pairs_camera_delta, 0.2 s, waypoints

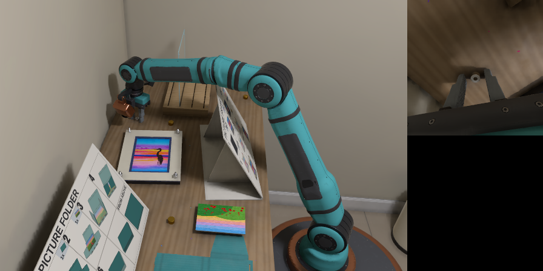R -274 -74 1684, -3 78 62, 88 32 -35, 34. Base. Camera 1001, 4 -79 -61

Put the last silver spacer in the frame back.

position x=+0 y=+0 z=+1 grip=-34 | base forward=+0 left=+0 turn_left=+0.0
